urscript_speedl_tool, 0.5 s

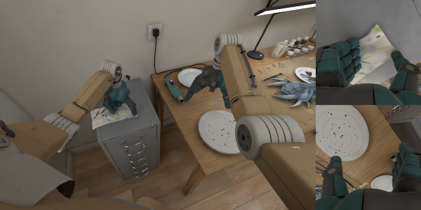R 238 513 487, 0 100 0, -91 0 42, 156, tips 0 -96 181, 43 93 184, 14 93 184, -14 93 184, -43 93 184. L -208 661 554, -1 100 0, 91 1 -41, 91, tips 0 82 181, 43 -35 183, 14 -35 183, -14 -35 183, -43 -35 183. Camera 678, 0 76 66, 100 0 0

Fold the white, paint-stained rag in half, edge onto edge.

speedl(in_tool([-0.001, 0.000, 0.001, 0.00, 0.00, 0.00]), a=5) # right
rq_move(0) # right
set_thumb([0.000, 0.000, 0.000]) # right
set_index([0.000, 0.000, 0.000]) # right
set_middle([0.000, 0.000, 0.000]) # right
set_ring([0.000, 0.000, 0.000]) # right
set_little([0.000, 0.000, 0.000]) # right
speedl(in_tool([0.002, -0.001, -0.021, 0.00, 0.00, 0.00]), a=5) # left
rq_move(98) # left
set_thumb([0.000, 0.000, 0.000]) # left
set_index([0.000, 0.000, 0.000]) # left
set_middle([0.000, 0.000, 0.000]) # left
set_ring([0.000, 0.000, 0.000]) # left
set_little([0.000, 0.000, 0.000]) # left
